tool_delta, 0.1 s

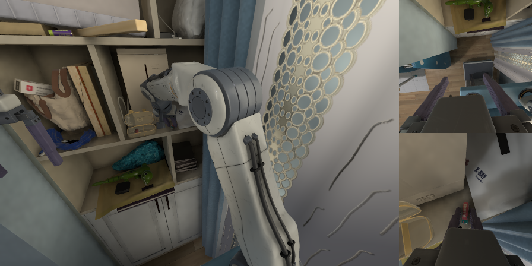R -128 307 584, 5 82 57, 100 0 -9, 20. L -350 206 213, 0 100 0, 93 0 37, 80. Camera 324, 0 52 86, 100 0 0

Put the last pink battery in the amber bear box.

R500500500500500500495
